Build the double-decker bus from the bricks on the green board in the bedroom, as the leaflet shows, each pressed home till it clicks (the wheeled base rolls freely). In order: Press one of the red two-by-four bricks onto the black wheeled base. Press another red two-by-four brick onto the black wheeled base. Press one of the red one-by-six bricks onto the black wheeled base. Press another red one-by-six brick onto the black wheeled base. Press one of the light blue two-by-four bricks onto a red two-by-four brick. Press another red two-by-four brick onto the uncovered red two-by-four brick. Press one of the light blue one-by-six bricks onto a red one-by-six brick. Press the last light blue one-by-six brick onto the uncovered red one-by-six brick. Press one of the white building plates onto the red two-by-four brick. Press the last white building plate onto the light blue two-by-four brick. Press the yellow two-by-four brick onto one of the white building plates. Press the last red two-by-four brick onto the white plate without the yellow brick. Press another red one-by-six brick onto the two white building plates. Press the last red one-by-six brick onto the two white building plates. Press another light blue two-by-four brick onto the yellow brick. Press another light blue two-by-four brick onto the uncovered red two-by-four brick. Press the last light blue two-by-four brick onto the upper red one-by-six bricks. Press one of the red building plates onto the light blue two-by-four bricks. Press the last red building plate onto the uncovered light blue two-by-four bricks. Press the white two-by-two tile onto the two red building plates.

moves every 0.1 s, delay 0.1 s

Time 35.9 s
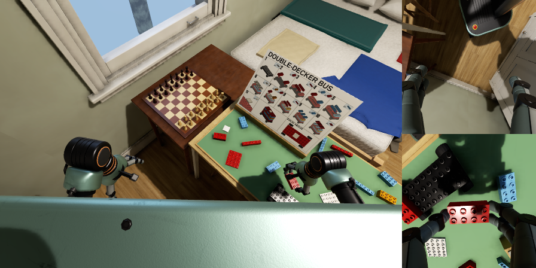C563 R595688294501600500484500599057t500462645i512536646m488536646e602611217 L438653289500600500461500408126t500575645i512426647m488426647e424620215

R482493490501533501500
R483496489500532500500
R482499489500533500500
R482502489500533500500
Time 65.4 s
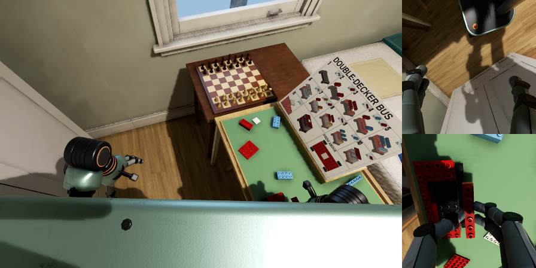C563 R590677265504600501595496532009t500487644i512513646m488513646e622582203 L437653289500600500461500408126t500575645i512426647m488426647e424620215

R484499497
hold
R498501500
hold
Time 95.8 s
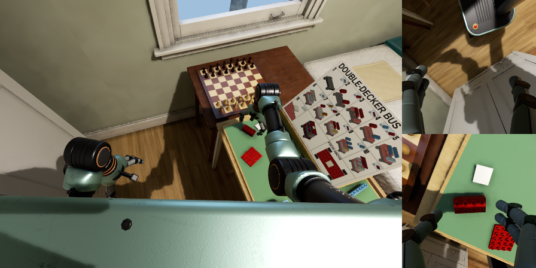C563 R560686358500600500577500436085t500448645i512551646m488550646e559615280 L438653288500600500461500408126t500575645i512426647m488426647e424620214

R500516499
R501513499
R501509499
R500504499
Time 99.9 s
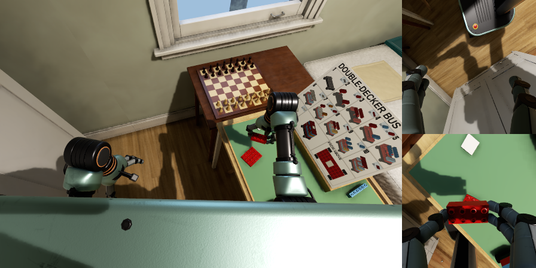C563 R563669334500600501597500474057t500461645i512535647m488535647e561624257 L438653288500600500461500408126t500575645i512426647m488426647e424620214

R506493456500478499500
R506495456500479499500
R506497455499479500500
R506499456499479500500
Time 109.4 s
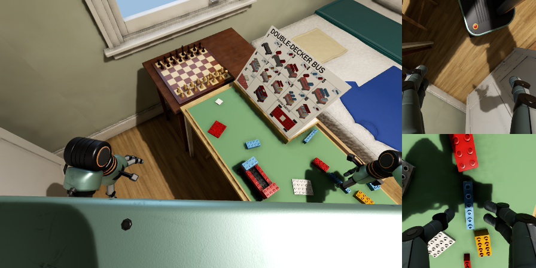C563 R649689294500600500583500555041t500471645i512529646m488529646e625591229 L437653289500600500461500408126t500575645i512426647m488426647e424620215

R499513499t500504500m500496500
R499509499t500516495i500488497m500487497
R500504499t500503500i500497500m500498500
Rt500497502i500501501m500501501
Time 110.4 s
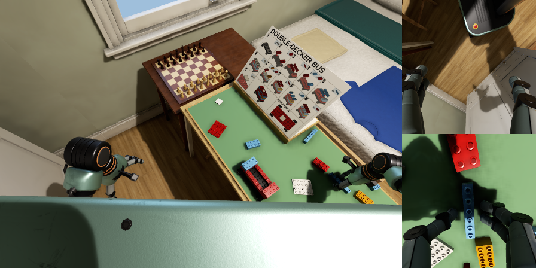C563 R649694294500600500583500555035t500473646i512526647m488525647e622596230 L437653289500600500461500408126t500575645i512426647m488426647e424620215

hold
hold
Rt500505500i500494500m500495500
hold
Rt500505500m500494500
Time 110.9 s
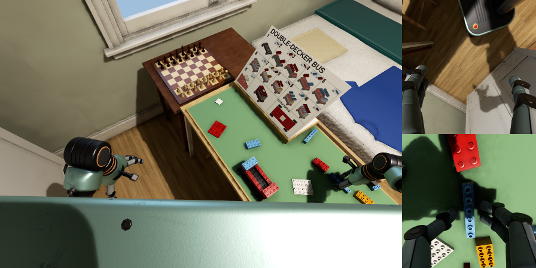C563 R649694294500600500583500555032t500475646i512524647m488524647e622596230 L437653289500600500461500408126t500575645i512426647m488426647e424620215

Rt500505500i500494500m500494500
Rt500505500i500494500m500494500
Rt500505500i500494500m500494500
Rt500505500i500494500m500494500
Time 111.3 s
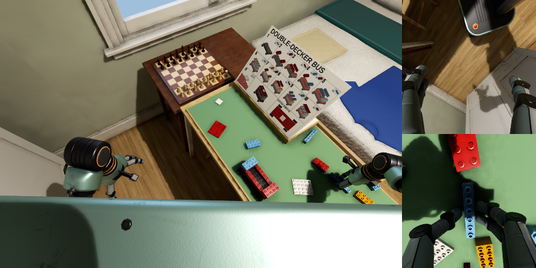C563 R649694294500600500583500555019t500481646i512517647m488517647e622596230 L437653289500600500461500408126t500575645i512426647m488426647e424620215

Rt500505500i500494500m500494500
Rt500503500i500494500m500494500
Rt500506498i500495498m500495498
Rt500517492i500487494m500487494
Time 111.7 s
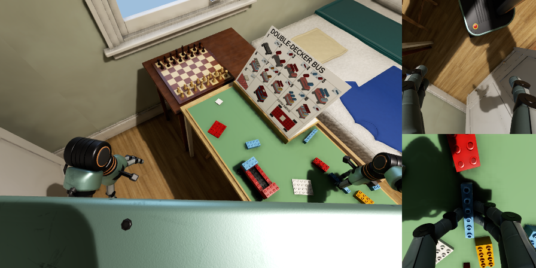C563 R649693294500600500583500555012t500484646i512513648m488513648e622596230 L437653289500600500461500408126t500575645i512426647m488426647e424620215

Rt500528485i500479489m500479489
Rt500530483i500477488m500477488
Ri500476488m500477488
hold
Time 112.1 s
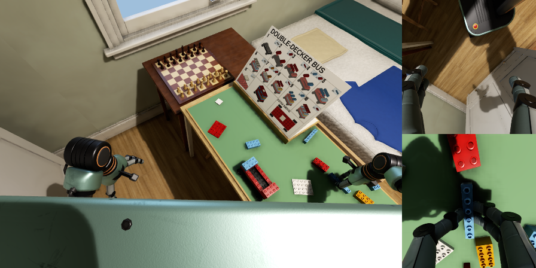C563 R649694294500600500583500555009t500486645i512512647m488512647e622596230 L437653289500600500461500408126t500575645i512426647m488426647e424620215

hold
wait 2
R499493500
R498484499
R490474498500501500500
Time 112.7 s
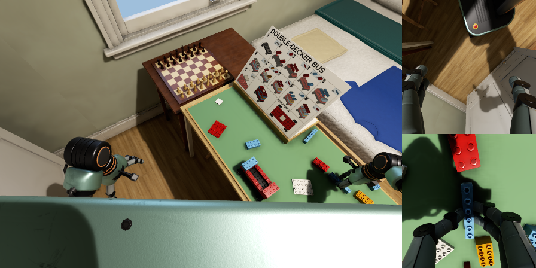C563 R648692294500600500583500555009t500486645i512512647m488512647e623595230 L437653289500600500461500408126t500575645i512426647m488426647e424620215

R476466495500503499500
R460465492500504499500
R447469490500505500500
R441477489500506500500
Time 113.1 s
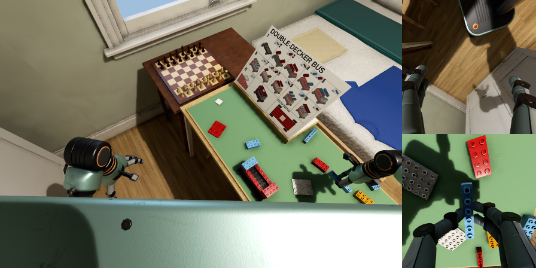C563 R634678292502600501586498551009t500486645i512512647m488512647e633575226 L437653289500600500461500408126t500575645i512426647m488426647e424620215

R440482489500507500500
R439484488500507500500
R441487488500507500500
R442489488500507500500
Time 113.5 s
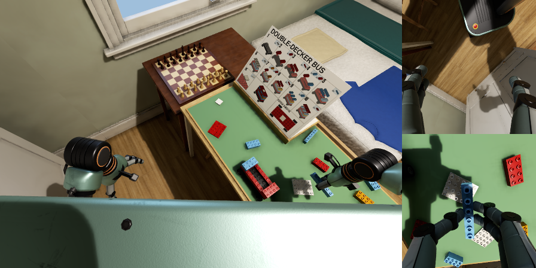C563 R613672288503600501590497544009t500486645i512512647m488512647e635570225 L437653289500600500461500408126t500575645i512426647m488426647e424620215

R443491489501506500500
R448492490501506499500
R452494492500506499500
R457497493500505499500
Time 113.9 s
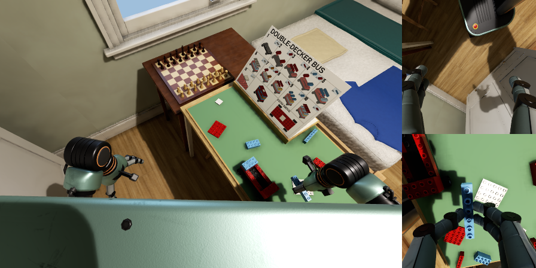C563 R591669284503600502594496535009t500486645i512512647m488512647e622591213 L437653289500600500461500408126t500575645i512426647m488426647e424620215

R467500494500503500500
R479502496500502500500
R491502498
hold
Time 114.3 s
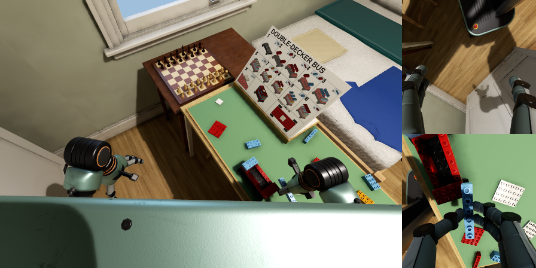C563 R580669282504600501595496531009t500486645i512512647m488512647e599608205 L438653289500600500461500408126t500575645i512426647m488426647e425620215

hold
hold
hold
R500500500
hold
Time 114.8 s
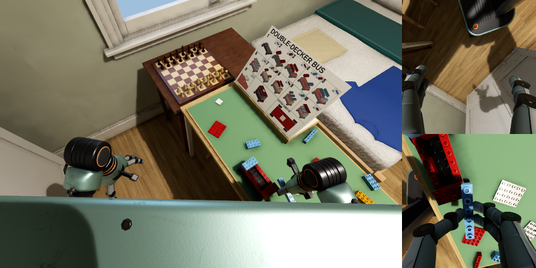C563 R579669282504600501595496531009t500486645i512512647m488512647e597609204 L438653289500600500461500408126t500575645i512426647m488426647e424620215

hold
R500500499
B500499506
B501498520
B502496539
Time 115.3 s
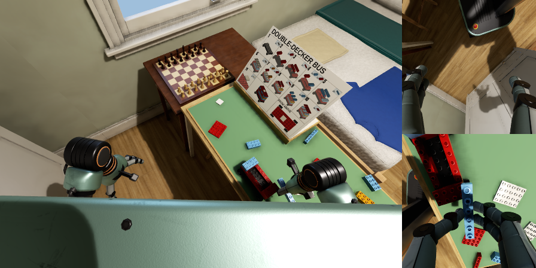C563 R579670282504600501595496531009t500486645i512512647m488512647e597609204 L438653289500600500461500408126t500575645i512426647m488426647e424620215

B503495553
B503494562
B503495561
B503495554
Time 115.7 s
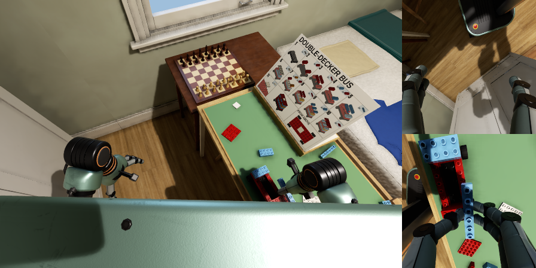C563 R579670282504600501595496531009t500486645i512512647m488512647e596609202 L438653289500600500461500408126t500575645i512426647m488426647e424620216

B502497539
B501498519
hold
hold
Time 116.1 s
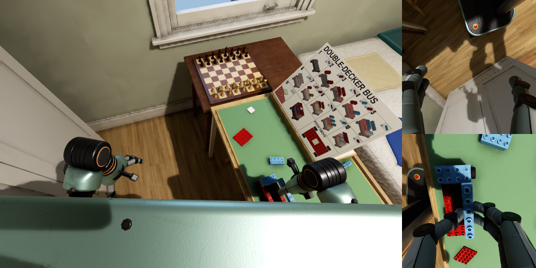C563 R579670282504600501595496531009t500486645i512512647m488512647e597609204 L438653289500600500461500408126t500575645i512426647m488426647e424620215

hold
hold
hold
R501509498498501499500
R502517497496502499500
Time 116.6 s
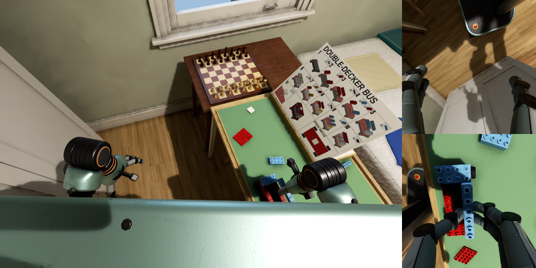C563 R579670282504600501595496531009t500486645i512512647m488512647e597609204 L438653289500600500461500408126t500575645i512426647m488426647e424620215

R501516497496501499500
R500508499
R499504499
R500503500
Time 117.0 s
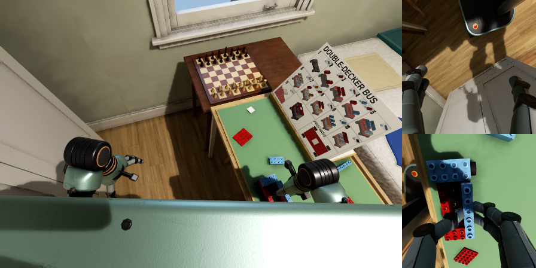C563 R580675281505600497595496530009t500486645i512512647m488512647e591612205 L438653289500600500461500408126t500575645i512426647m488426647e424620215

R500502501
R499501502
R499502502501500501500
R499503501503500501500
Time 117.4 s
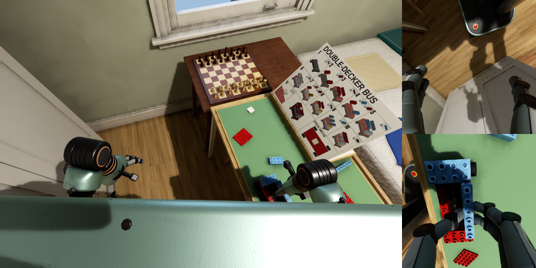C563 R580676281505600497595496530009t500486645i512512647m488512647e590613205 L438653289500600500461500408126t500575645i512426647m488426647e424620215

R500505500504500501500
R500505499504500501500
R500504499
R499502500
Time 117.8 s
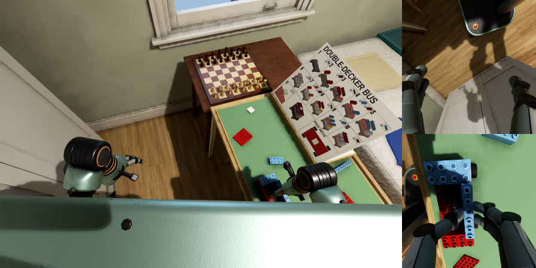C563 R580678282504600501595496530009t500486645i512512647m488512647e591611203 L438653289500600500461500408126t500575645i512426647m488426647e424620215

hold
hold
hold
hold
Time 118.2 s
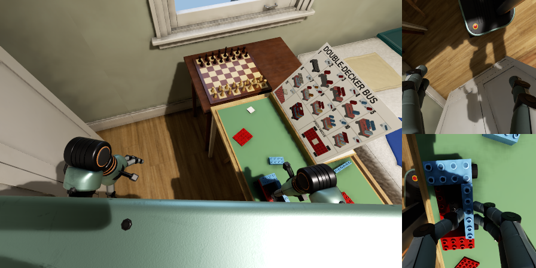C563 R580679282503600502595496530009t500486645i512512647m488512647e591611203 L438653289500600500461500408126t500575645i512426647m488426647e424620215

hold
R500500499
R500501499
R500502499
R500502500
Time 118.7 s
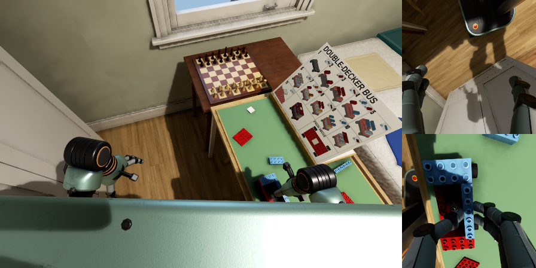C563 R580680282503600502595496530009t500486645i512512647m488512647e591611203 L438653289500600500461500408126t500575645i512426647m488426647e424620215

R500503500
R500504500
R500506500t500528485i500476487m500476488
R500508499
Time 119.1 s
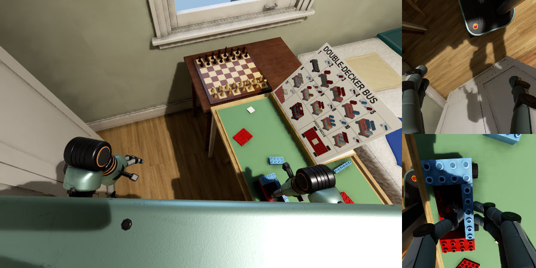C563 R580680282503600502595496530009t500486645i512512647m488512646e590612203 L438653289500600500461500408126t500575645i512426647m488426647e424620215

R501510499
R501509499
R501509499t500528484i500477489m500477489
R501510498
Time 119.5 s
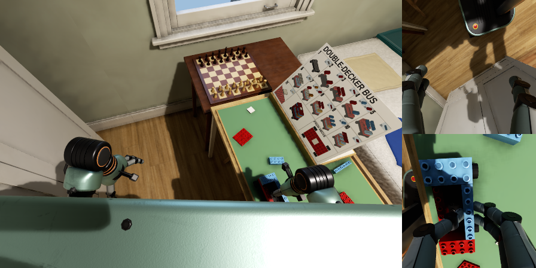C562 R580682283504600503595496530009t500486644i512512646m488512646e590612204 L438653289500600500461500408126t500575645i512426647m488426647e425620215

hold
R501509498
R501507498
R501504498
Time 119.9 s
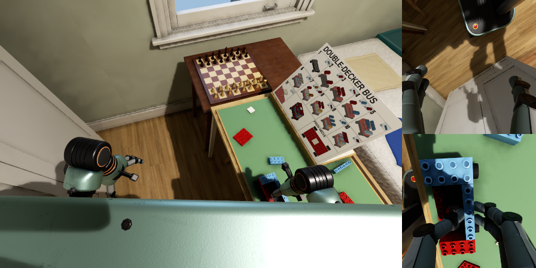C562 R580681283504600503595496530009t500487644i512513646m488513646e589612204 L438653289500600500461500408126t500575645i512426647m488426647e425620215

hold
hold
hold
R501502499t500521489i500481492m500482492
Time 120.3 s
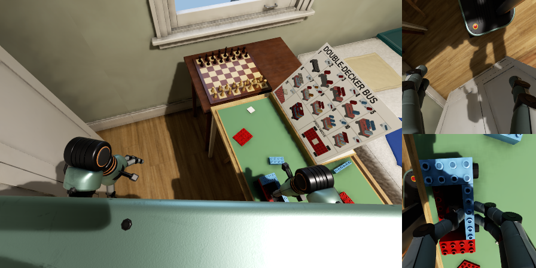C563 R580681282504600502595496530009t500487644i512513646m488513646e589612203 L438653289500600500461500408126t500575645i512426647m488426647e425620215

R501501499t500507497i500493498m500493498
Rt500499500i500501500m500501500
R500499499t500498500i500502500m500502500
R500491499t500498500i500504500m500503500
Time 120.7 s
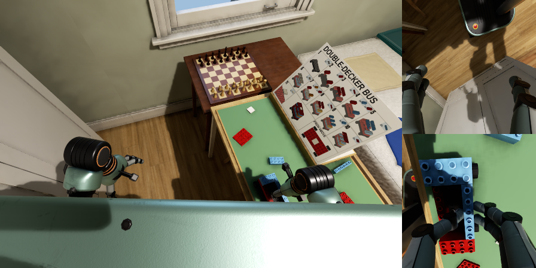C563 R580681282504600502595496530012t500485644i512514647m488514647e589612203 L438653289500600500461500408126t500575645i512426647m488426647e424620215

R501483500500499500500t500497500i500504500m500504500
R509478500500492500500
R517479499500483500500i500504500m500504500
R524487499501476501500t500498501
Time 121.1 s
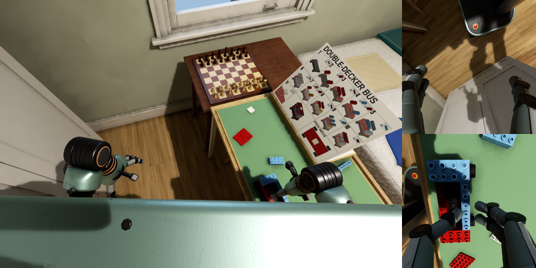C563 R582674282504600502593496537019t500482644i512518647m488518647e596609204 L438653289500600500461500408126t500575645i512426647m488426647e425620215

R527496500501472501500
R529500502501470500500t500498501
R528501503501470500500
R528501503501469500500
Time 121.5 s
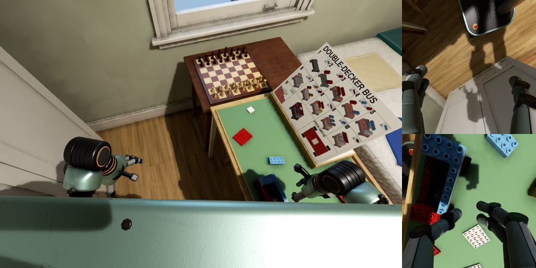C563 R593673282502600505571495570023t500480645i512520647m488520647e619592209 L437653289500600500461500408126t500575645i512426647m488426647e424620215

R527501504501469500500
R528501505501469499500
R527502506502470499500
R527503506502470499500
